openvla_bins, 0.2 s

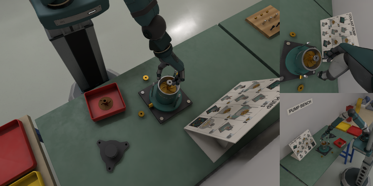R 110 -56 728, -22 63 74, 97 23 8, 47, tips 15 16 124, 21 78 125, 4 77 125. Base. Camera 837, 0 -45 -89

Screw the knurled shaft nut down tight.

124 134 117 110 66 82 126 128 128 128 128 128 128 128 128 128 128 128 128
